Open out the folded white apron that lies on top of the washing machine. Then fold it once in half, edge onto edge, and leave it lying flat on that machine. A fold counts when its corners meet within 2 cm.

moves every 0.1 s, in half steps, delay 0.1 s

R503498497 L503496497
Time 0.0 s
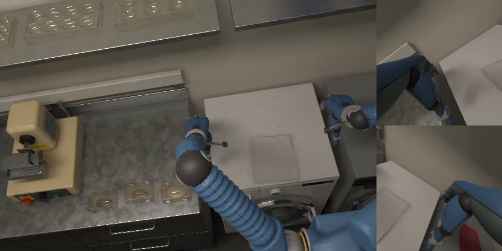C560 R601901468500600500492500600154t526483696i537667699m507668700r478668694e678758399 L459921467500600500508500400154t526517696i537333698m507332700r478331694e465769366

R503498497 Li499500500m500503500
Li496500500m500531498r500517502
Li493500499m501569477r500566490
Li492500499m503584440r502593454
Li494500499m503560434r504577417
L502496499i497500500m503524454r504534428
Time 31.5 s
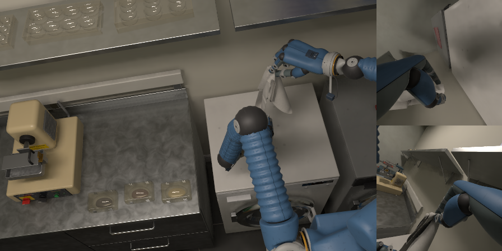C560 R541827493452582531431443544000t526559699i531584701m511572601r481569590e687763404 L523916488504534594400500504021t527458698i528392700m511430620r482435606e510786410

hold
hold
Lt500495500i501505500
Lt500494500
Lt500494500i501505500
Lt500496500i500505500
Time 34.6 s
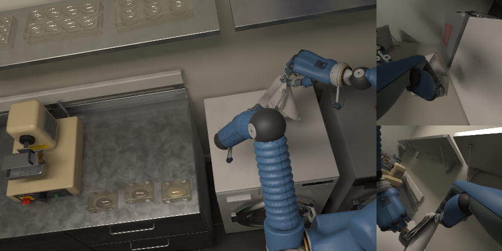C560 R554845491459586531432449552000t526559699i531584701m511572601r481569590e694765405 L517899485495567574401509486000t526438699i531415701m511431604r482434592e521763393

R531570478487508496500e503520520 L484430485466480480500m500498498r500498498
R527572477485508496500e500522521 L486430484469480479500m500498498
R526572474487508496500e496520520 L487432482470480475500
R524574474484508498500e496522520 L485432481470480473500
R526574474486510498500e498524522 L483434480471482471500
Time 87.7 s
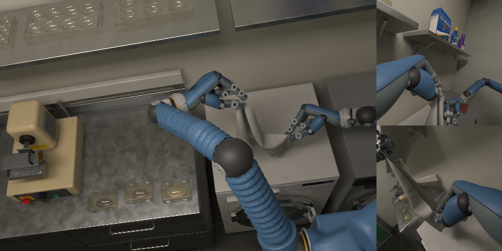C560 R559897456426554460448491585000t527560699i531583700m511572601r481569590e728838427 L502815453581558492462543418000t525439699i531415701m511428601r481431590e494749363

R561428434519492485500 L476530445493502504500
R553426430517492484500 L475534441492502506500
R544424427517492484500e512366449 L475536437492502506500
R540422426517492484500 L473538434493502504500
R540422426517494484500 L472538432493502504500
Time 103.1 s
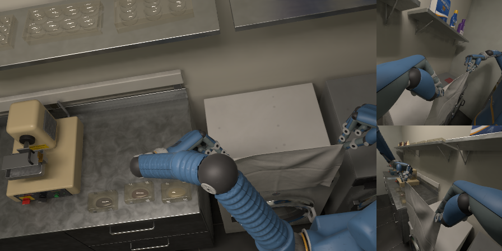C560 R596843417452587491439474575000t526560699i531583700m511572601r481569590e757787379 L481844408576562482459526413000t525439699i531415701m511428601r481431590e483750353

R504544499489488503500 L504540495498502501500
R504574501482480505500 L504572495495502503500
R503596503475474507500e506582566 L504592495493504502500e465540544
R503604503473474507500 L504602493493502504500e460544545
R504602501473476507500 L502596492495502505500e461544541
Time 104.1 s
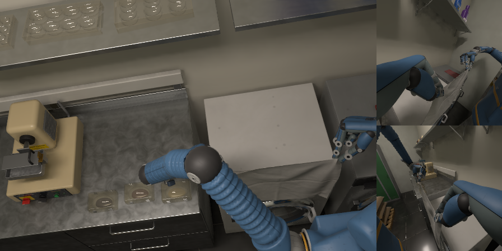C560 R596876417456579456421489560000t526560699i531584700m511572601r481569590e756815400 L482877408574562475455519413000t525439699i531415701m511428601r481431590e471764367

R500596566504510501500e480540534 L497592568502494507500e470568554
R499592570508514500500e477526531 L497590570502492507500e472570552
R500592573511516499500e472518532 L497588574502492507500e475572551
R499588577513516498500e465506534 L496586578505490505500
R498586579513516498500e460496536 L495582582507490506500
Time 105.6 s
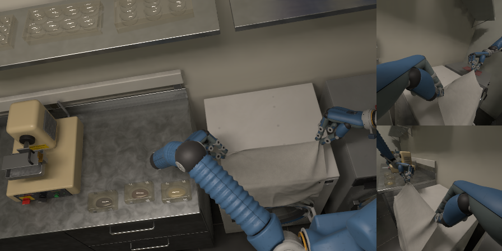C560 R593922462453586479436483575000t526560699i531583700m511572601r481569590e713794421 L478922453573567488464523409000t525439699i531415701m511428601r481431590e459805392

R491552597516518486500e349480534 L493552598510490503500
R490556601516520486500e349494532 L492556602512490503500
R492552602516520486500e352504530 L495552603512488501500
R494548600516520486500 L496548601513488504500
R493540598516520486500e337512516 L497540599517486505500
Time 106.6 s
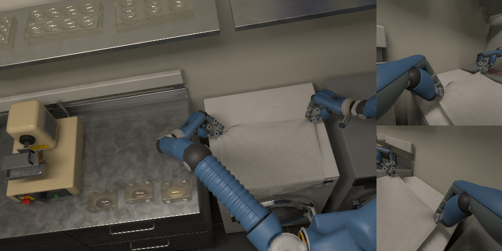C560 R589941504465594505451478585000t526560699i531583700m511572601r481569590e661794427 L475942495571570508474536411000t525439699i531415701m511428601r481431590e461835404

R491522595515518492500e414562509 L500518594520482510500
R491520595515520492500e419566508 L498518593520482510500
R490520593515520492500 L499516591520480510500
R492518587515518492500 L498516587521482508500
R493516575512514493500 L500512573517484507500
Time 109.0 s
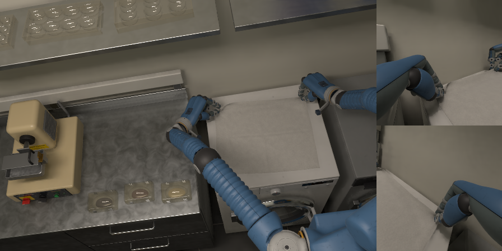C560 R586949539476594524467469589000t526560699i531583700m511572601r481569590e636813428 L472950529560572535486553416000t525439699i531415701m511428601r481431590e468855409

hold
hold
hold
hold
hold
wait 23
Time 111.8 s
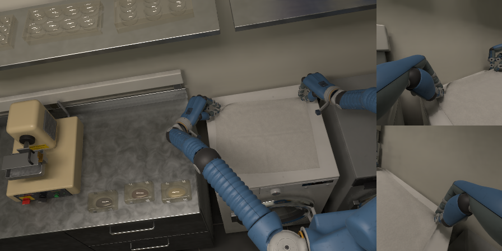C560 R586949539476594524467469589000t526560699i531583700m511572601r481569590e636813428 L472950529560572535486553416000t525439699i531415701m511428601r481431590e468855409

hold
hold
hold
hold
hold
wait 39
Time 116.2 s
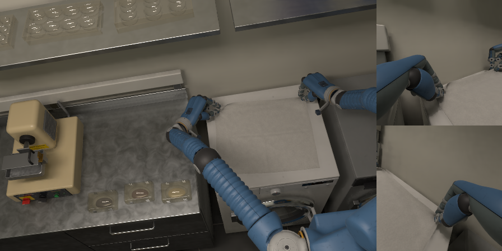C560 R586949539476594524467469589000t526560699i531583700m511572601r481569590e636813428 L472950529560572535486553416000t525439699i531415701m511428601r481431590e468855409

hold
hold
hold
hold
hold
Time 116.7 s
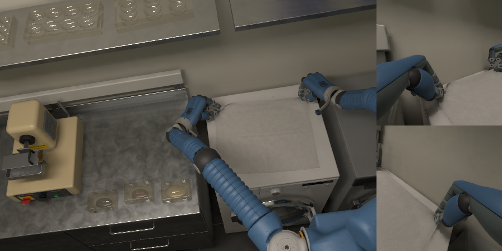C560 R586949539476594524467469589000t526560699i531583700m511572601r481569590e636813428 L472950529560572535486553416000t525439699i531415701m511428601r481431590e468855409

hold
hold
hold
hold
hold
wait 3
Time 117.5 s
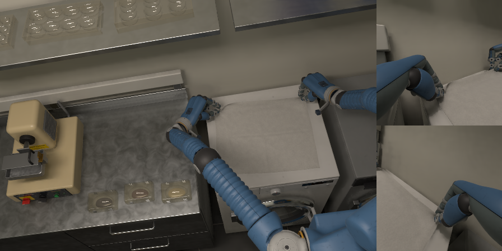C560 R586949539476594524467469589000t526560699i531583700m511572601r481569590e636813428 L472950529560572535486553416000t525439699i531415701m511428601r481431590e468855409

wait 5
L504492495
hold
hold
hold
hold
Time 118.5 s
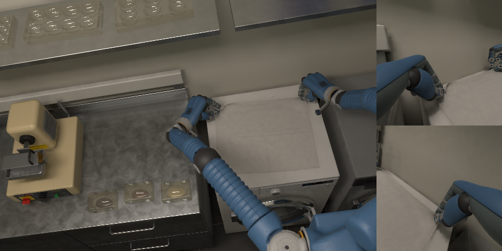C560 R586949539476594524467469589000t526560699i531583700m511572601r481569590e636813428 L472950529560572535486553416000t525439699i531415701m511428601r481431590e468855409

hold
hold
hold
hold
hold
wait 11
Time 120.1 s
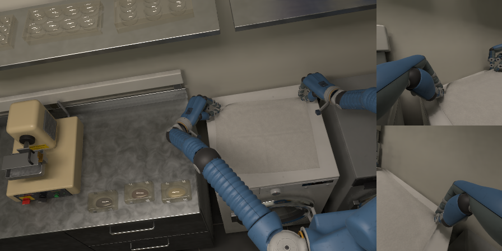C560 R586949539476594524467469589000t526560699i531583700m511572601r481569590e636813428 L472950529560572535486553416000t525439699i531415701m511428601r481431590e468855409

hold
hold
hold
hold
hold
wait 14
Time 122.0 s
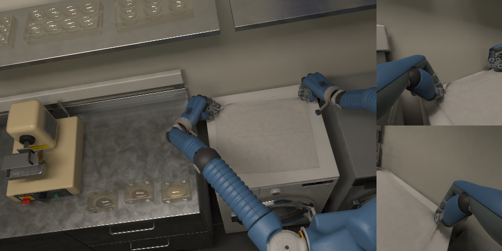C560 R586949539476594524467469589000t526560699i531583700m511572601r481569590e636813428 L472950529560572535486553416000t525439699i531415701m511428601r481431590e468855409

hold
R502498499502500501500i501491497m500500501 L502496499504498501500
R501498502504500501500t501503498i500499499m500499505r500498504 L501496502506498502500t502497498i500502499m500501505r500501504
R503500505508500502500t500491499i498511500m500499509r500498508e507532512 L500496508508496500500t501509499i497483502m500501509r500504510
R502500509509500505500t500484500i497519501m500499516r500496514e503536511 L499494512510496501500t501516499i497481499m500503514r500502510
R504500509509500505500t500484500i497522501m500498513r500497511e505536512 L500494515512496501500t501517500m500502513r500501509
R503500511509500505500t500491500i498514500m500500508r500498508 L499492516514494502500t500510500i499492498m500502506r500501508
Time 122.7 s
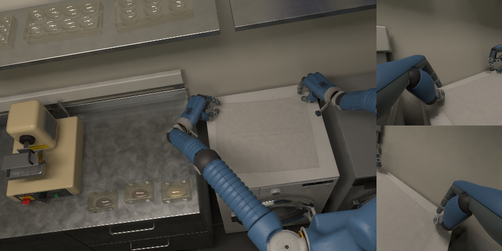C560 R586950540475593528467465588009t526549698i529598701m511570615r482565602e635814428 L472950532559570540487557419008t526450698i528400701m511431613r482434600e468857408

R503498511512500503500i499504499r500500503 L499492516514494502500m499499503
R503500511512500503500i500500499 L500496515514494502500m499499502
R503500511512500503500 L499494516516494501500
R503498511509500505500 L500492515514494502500m500499501
R504488507509500505500t500501500 L499484510512492503500
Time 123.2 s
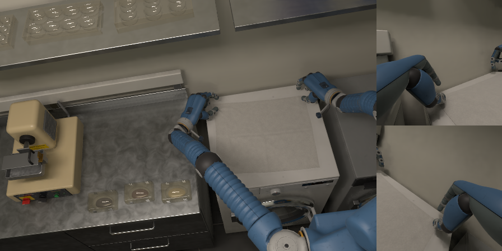C560 R586950544472590534468458585018t526544698i528605700m511570619r482565607e634818429 L471949537557566549489565425018t526456698i528394700m510431619r482436607e468863408

R504478499 L501474502509492505500
R507460490 L500458492505490505500
R506444481498500499500 L501444482500490508500i501500500
R507432475494500498500e508448488 L501432473495488509500e474392490
R506426473493500496500e513440485 L501426467493490510500
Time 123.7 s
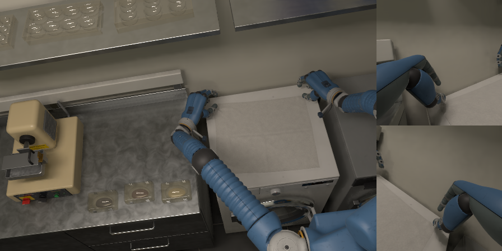C560 R587944543471588537469455584017t526544698i528605700m511570619r482565607e634815428 L470943538550565556492568427018t526456698i529394700m511430619r482436607e466854408

R508432473493500496500 L501434467491492510500
R504444478492500498500 L501444473491496508500i499500500
R504464485 L501464484495498505500
hold
hold
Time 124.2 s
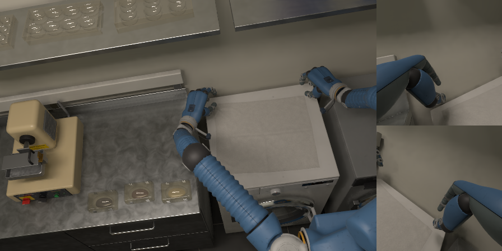C560 R588932539473590533469459586017t526545698i528605700m511570619r482565607e635801423 L470932533543571557493565424018t526456698i528394700m511430619r482436607e460830402

hold
L503494497
hold
hold
R501496496
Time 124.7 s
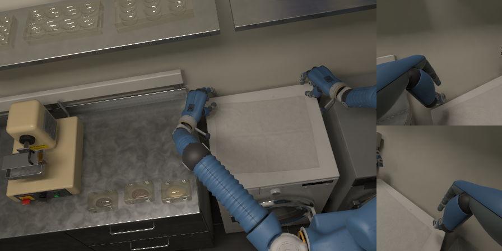C560 R588932539473590533468459586017t526545698i528605700m511570619r482565607e635801423 L470932533543571556493565424018t526456698i528394700m511430619r482436607e460829402

R501496496 L501492496
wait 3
R503496497
hold
L503496497
R500498494498500499500
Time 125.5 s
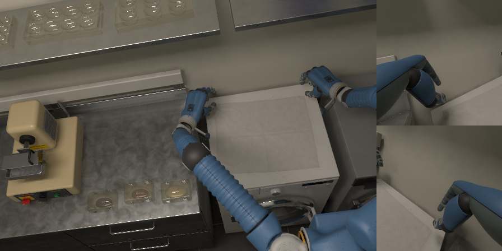C560 R588932538473590533468459586017t526545698i528605700m511570619r482565607e635800423 L469932533543571556493565424018t526456698i528394700m511430619r482436607e460829402

R494500486496498501500
R486506475491498502500
R481510463487496502500e502512507
R475516451482496505500m499500500e501510504
R470520439478496504500e501508504
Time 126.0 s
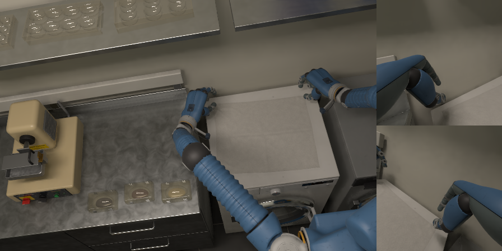C560 R585934533471592526467465588017t526545698i528605700m511570619r482565607e635799423 L470932533543571556493565424018t526456698i528394700m511430619r482436607e460829402

R467522428474496505500e509502505
R464522421472496504500i501501500e511500505 L503494497
R463522412468496503500e513498504
R465524403466498501500e515496504
R465522398465498498500e517496505
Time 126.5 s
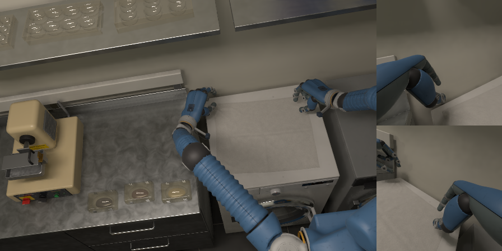C560 R578939517468595508466481592018t526545698i529605700m510571620r482565607e635797421 L470932533543571556493565424018t526456698i528394700m511430619r482436607e460829402

R470518396466500496500e522492504
R472516394466500494500e525492507
R476514395469502491500e531492509
R479508398472502490500e535490510
R483504401476504489500e542492512
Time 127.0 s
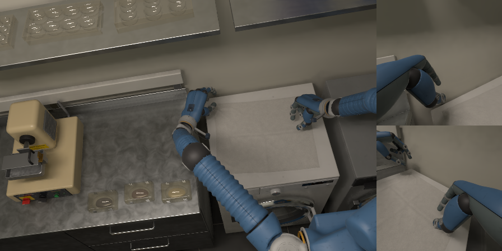C560 R572944495472595486468505595018t526545698i529605700m510571620r482565607e633792417 L470931533543571556493565424018t526456698i528394700m511430619r482436607e460829402

R487502407479504488500e549492516 Lm499500500
R495500417484506485500e562496524
R508502436491508481500e575504536
R523502457498510477500e596512548 Li501500500
R537500486504510478500e595520552
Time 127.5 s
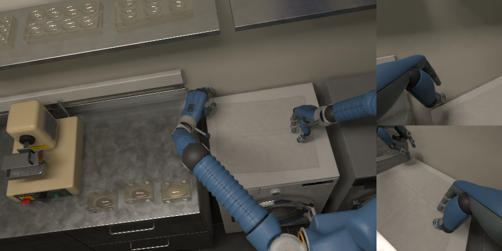C560 R572945478484596476476520595018t526545698i529606700m510571620r482565607e634785414 L470932533543571556493565424018t526456698i529394700m510430619r482436607e460829402

R540490507512512481500e602526556
R541486516513512483500e582528547
R536480521515512485500e563526535
R532472526516510488500e550524529
R528468527515510490500e541522524
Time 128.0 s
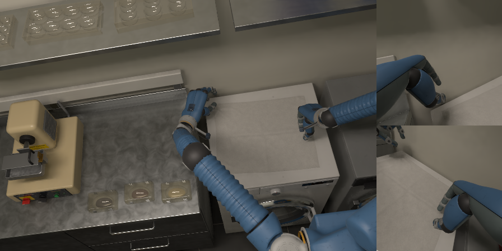C560 R580941483495599488488511599018t526545698i529606700m510571620r482565607e651786421 L470932533543571556493564424018t526456698i529394700m510430619r482436607e460829402

R525466528515510492500e536520521
R521466529514510494500e526520518
R519468526514508496500e521518514
R514470523511506497500e515518513
R512476516511504497500e511518512
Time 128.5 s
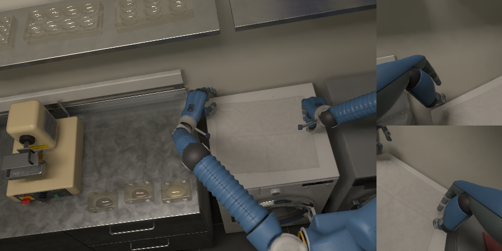C560 R584935490499600499494501600018t526545698i529606700m510571620r482565607e657787423 L470932533543571556493565424018t526456698i529394700m510430619r482436607e460829402

R509482511507504498500m499499500e505516512 Lm499500500
R507490504e497516510
Re493514509
Rm499500500 Lm499500500
hold
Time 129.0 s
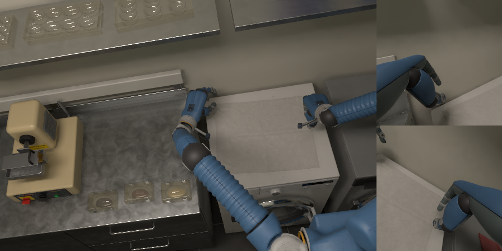C560 R585932492500600502497498600017t526545698i530606700m509570620r482565607e660788424 L470932533543571556493565424018t526456698i530394700m509430620r482436607e460829402

R502496499502500501500i501500500m499500500 Li501500500
hold
Rt500496500i500504500 L504494495498500501500t500503500i500497500
R503500497i501504500 L504494487495496505500i500496500m499500500
R503502497m499500500 L507492475487492509500i501497500
R503504497i501501500 L512490460481488515500
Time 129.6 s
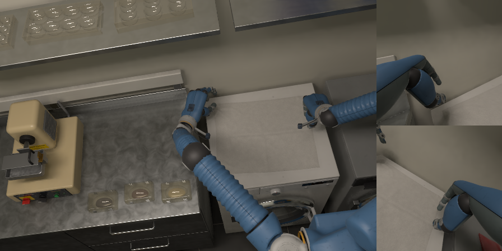C560 R585932492500600503497497600021t526542698i531608700m508570620r482565607e660788423 L470932532542572555493564423021t526458698i531393700m508430620r482436607e460828402

R503504497 L514488450474486519500i501499500
R503506497 L516488444469486522500
R503508497 L515490442467486522500
R502508499 L515490442466486524500
R502508499i501500500 L515492442466488524500
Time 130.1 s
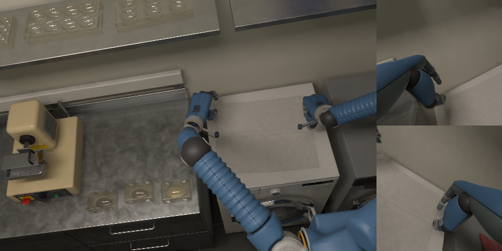C560 R585934492500600503497497600023t526541698i532609700m508570620r482565607e659789424 L471931522527585545495548413023t526459698i533391700m508430620r482436607e463807398

R502508499m499500500 L517492442466490524500
R503508497 L517494442466490524500
R501508496 L517496442466492524500
R501512496 L517504442467492522500
R503518497 L515518442470496518500
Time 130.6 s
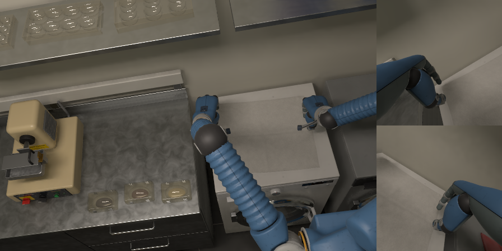C560 R585936492500600503497497600023t526541698i533608700m507570620r482565607e658791425 L473931508507597524498524403023t526459698i533391700m508430620r482436607e483785399

R503524497 L513532441473498513500
R502528499 L509546440477500508500
R501528498 L508550444482500503500
R501524498 L508544450487500501500
R503518497 L509534461490500499500
